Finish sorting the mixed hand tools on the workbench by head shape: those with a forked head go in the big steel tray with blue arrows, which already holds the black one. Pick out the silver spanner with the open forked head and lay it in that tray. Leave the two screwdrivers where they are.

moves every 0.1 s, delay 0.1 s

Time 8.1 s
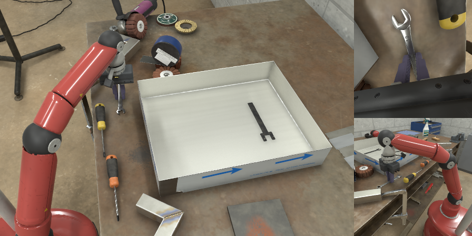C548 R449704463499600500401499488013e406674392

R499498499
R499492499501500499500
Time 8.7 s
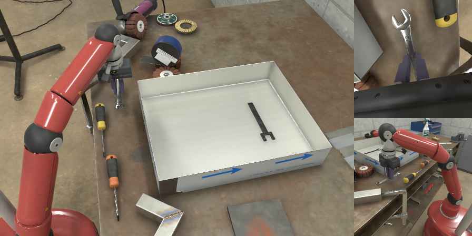C548 R449696462503600502401503487013e407675393

R505459491506497491500
R507466491506497490500
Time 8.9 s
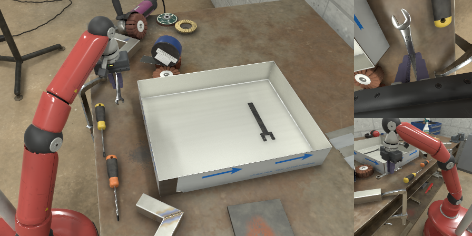C548 R450685460510599508402511485013e407675393

R507474492505497492500
R504485495502498495500
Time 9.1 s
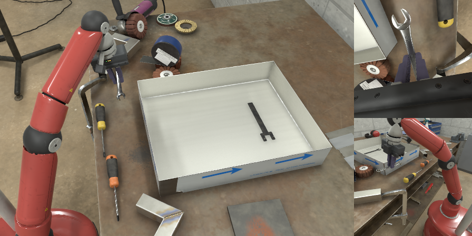C548 R451679459516598512403518483013e407674392

hold
hold
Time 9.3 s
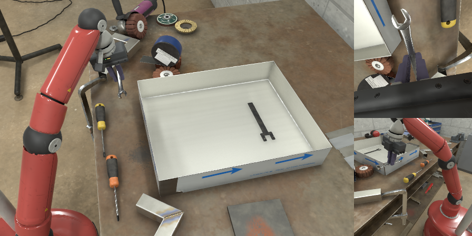C548 R452678459518598512404520482013e407675393

hold
R507494490501499499500
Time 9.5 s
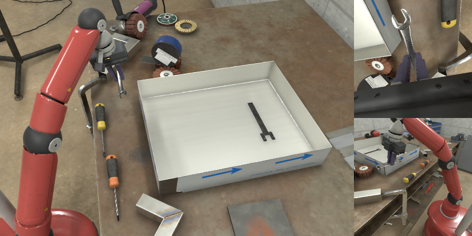C548 R452678459518598512404520482013e407675393

R516490482501498497500
R524488475501498496500
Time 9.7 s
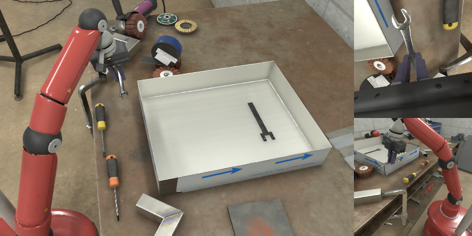C548 R455676455519597513404522481013e407674390

R529488472501497495500
R535491470501497496500
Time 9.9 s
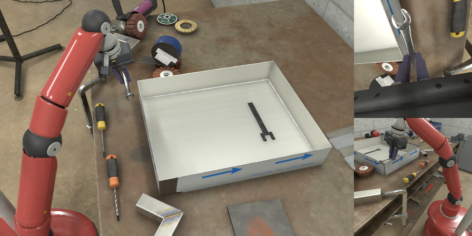C548 R460674451522597514405524480013e408673389

R539496470500497496500
R541504474499498497500
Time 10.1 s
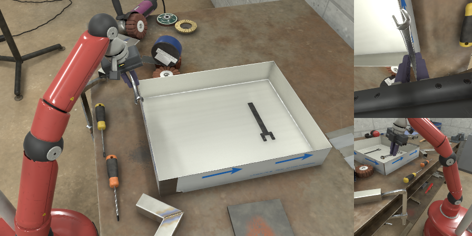C548 R468672444524596515406527478013e410673386

R540510478498498499500
R538519482497498502500
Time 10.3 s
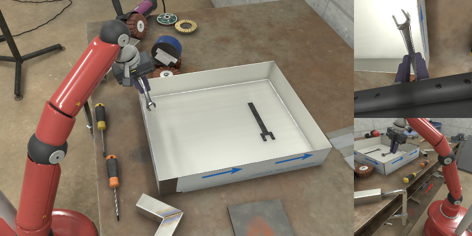C548 R477674439525596514407528476013e413673384

R534528486497498504500e517507503
R524536491496499507500e511505503
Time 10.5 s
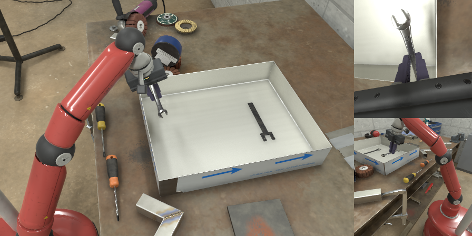C548 R485679436523597513407525473013e418675384

R512540496495499509500e510506505
R504537499494499510500e510507506
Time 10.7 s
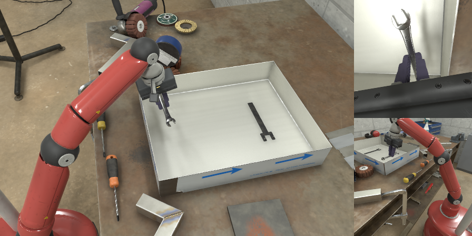C548 R490688434516598509406519472013e420676384

R499530500494500509500e511508508
R497521500496500508500e510508508
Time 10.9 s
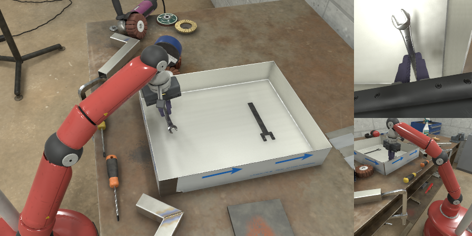C548 R491696434509599505405510471013e422677385

R497514499497500506500e509507507
R498509498498500504500e507504505
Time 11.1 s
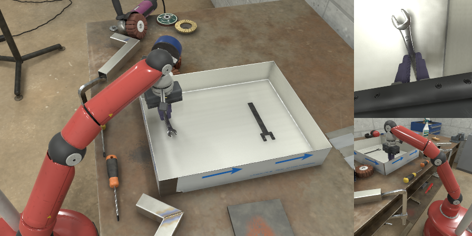C548 R490701435503600502405503470013e424679387

R498505498498500503500e505503503
R499502498e503502503
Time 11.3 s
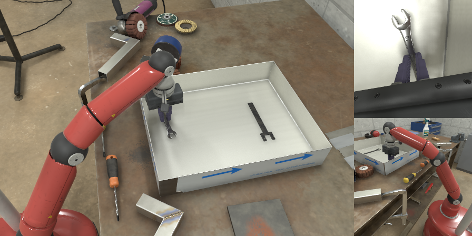C548 R490702434500600500404500470013e425680388

Re502502502
hold
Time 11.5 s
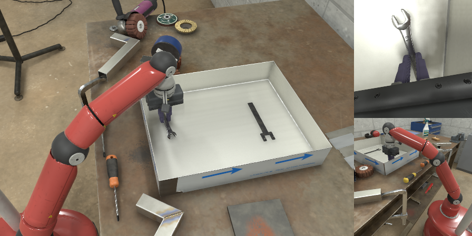C548 R490702434500600500404500470013e425680388

hold
R499499499501500500527
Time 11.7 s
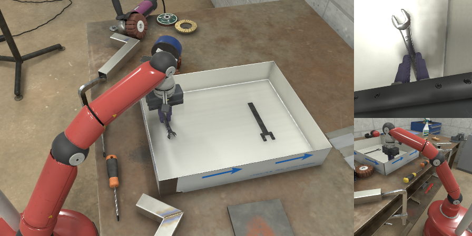C548 R490702434500600500404500470013e425680388

hold
R499499499500500500500
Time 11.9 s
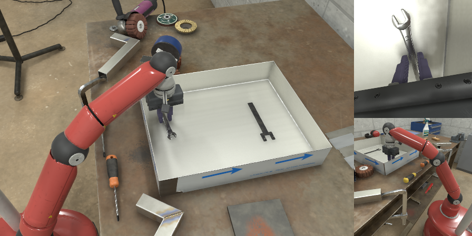C548 R490702434500600501404500470034e425679387

hold
R500498499
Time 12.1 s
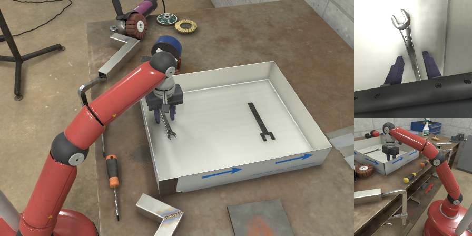C548 R490702434500600500404500470040e425680388

R500488498502500497500
R499478498505500494500
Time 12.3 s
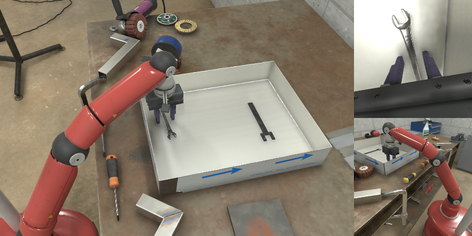C548 R490701434501600501404501470040e425680388

R496468498507500491500
R495463498508500490500
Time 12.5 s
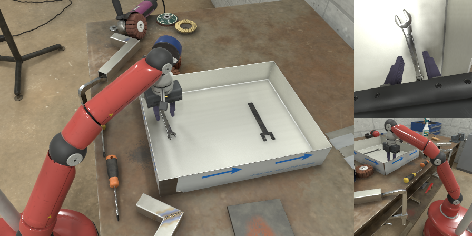C548 R490694434508600506405509471040e423678386

R496460498509500489500
R498459498509500489500
